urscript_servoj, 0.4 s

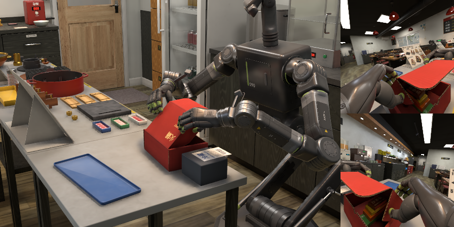R joints 38 42 -26 124 50 -47 40, 510 -87 905, 25 66 -71, 85 20 48, 42, tips 16 18 125, 21 76 126, 4 76 125, -12 75 122, -28 78 109. L joints 38 40 -17 112 78 -52 10, 529 121 908, 13 -69 -71, -81 34 -48, 36, tips 14 -23 124, 21 -74 125, 4 -74 125, -13 -72 121, -28 -73 109. Torso joints 183. Base. Camera 1339 1355 1443, -48 -82 -31, -86 51 -1
servoj([0.6550, 0.7351, -0.4597, 2.1693, 0.8808, -0.8116, 0.6914]) # right
rq_move(142) # right
set_thumb([0.016, 0.018, 0.125]) # right
set_index([0.021, 0.076, 0.126]) # right
set_middle([0.004, 0.076, 0.125]) # right
set_ring([-0.012, 0.075, 0.122]) # right
set_little([-0.028, 0.078, 0.109]) # right
servoj([0.6649, 0.6933, -0.3003, 1.9572, 1.3611, -0.8999, 0.1785]) # left
rq_move(160) # left
set_thumb([0.014, -0.023, 0.124]) # left
set_index([0.021, -0.074, 0.125]) # left
set_middle([0.004, -0.074, 0.125]) # left
set_ring([-0.013, -0.072, 0.121]) # left
set_little([-0.028, -0.073, 0.109]) # left
set_torso([0.183])
set_base([0.000, 0.000, 0.0000])

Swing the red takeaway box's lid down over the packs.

servoj([0.5475, 0.7492, -0.4533, 2.1969, 0.8117, -0.7146, 0.6524]) # right
rq_move(144) # right
set_thumb([0.015, 0.019, 0.125]) # right
set_index([0.021, 0.075, 0.125]) # right
set_middle([0.004, 0.075, 0.125]) # right
set_little([-0.028, 0.077, 0.109]) # right
servoj([0.5512, 0.7022, -0.2743, 1.9864, 1.3744, -0.8190, 0.0742]) # left
rq_move(163) # left
set_thumb([0.016, -0.022, 0.124]) # left
set_index([0.020, -0.073, 0.125]) # left
set_middle([0.004, -0.073, 0.125]) # left
set_ring([-0.012, -0.072, 0.121]) # left
set_little([-0.028, -0.070, 0.109]) # left
set_base([0.000, 0.000, -0.0001])
